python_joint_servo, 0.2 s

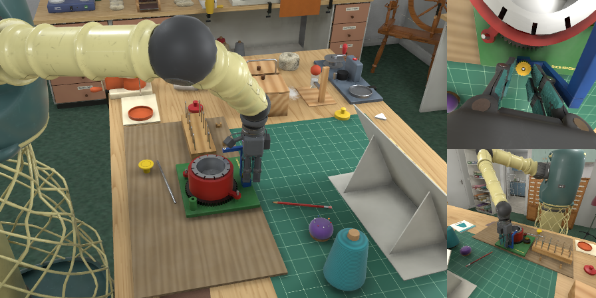R joints 110 47 37 104 -84 -51 69, 700 -331 73, 0 0 -100, 34 94 0, 32. Torso joints 842. Base. Camera 218 -1276 919, 31 75 -58, 92 -38 0
arm.servo_j([1.915, 0.821, 0.651, 1.820, -1.470, -0.884, 1.204])
arm.gripper.move(0.032)
torso.move(0.842)
base.move(0.000, 0.000, 0.000)

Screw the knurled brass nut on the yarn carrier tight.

arm.servo_j([1.903, 0.820, 0.666, 1.818, -1.478, -0.891, 0.931])
torso.move(0.844)
